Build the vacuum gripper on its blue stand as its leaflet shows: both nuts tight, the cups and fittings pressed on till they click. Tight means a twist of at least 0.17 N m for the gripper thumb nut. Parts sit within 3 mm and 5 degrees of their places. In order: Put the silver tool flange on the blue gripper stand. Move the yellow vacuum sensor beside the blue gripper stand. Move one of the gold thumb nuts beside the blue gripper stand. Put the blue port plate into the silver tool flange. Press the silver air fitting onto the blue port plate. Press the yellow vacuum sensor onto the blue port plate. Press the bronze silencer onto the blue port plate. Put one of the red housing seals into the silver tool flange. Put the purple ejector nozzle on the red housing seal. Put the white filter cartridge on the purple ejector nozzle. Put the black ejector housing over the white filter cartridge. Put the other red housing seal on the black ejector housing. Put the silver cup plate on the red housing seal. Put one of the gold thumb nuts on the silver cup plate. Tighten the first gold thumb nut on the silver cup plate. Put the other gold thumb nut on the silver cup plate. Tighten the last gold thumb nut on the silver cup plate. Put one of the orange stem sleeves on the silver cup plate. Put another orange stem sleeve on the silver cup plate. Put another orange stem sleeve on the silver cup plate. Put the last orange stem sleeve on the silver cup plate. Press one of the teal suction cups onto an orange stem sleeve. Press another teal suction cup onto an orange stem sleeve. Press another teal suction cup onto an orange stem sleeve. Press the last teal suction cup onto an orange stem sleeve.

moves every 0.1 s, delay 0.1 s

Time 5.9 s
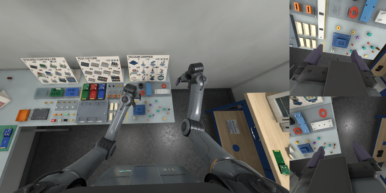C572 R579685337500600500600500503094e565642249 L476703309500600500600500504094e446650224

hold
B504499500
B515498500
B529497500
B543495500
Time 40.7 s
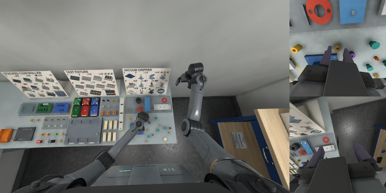C571 R578688340500600500600500502094e563644252 L496745273500600500597500478039e444654207

L500512500
L501508500
L501504500
hold
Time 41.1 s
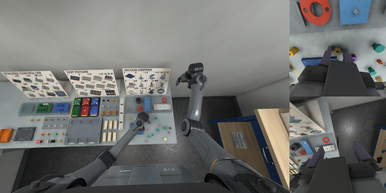C571 R578688340500600500600500502094e563644252 L496748273500600501597500478039e445654209

hold
L500500500500500500473
hold
hold
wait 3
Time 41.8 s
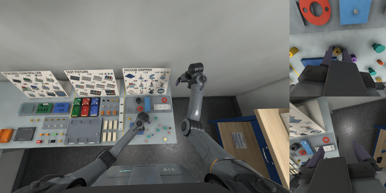C571 R578688340500600500600500502094e563644252 L496748273500600501597500478024e445654209

hold
hold
L500495500
L500489500
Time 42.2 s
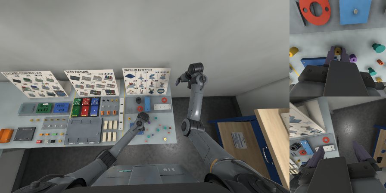C571 R578688340500600500600500502094e563644252 L496747273500600501597500478023e445654208

L503487504
L507489507
L507497507
L504506503
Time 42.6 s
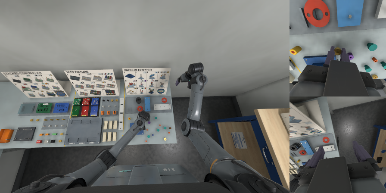C571 R578688340500600500600500502094e563644252 L498743275500600501597500478023e446654210

L501509501
L500507501
L500505501
L500504500
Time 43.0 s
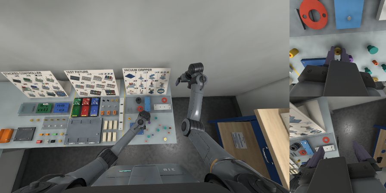C571 R578688340500600500600500502094e563644252 L498746276500600501597500478023e447654211

L500504500
L500503500
hold
hold
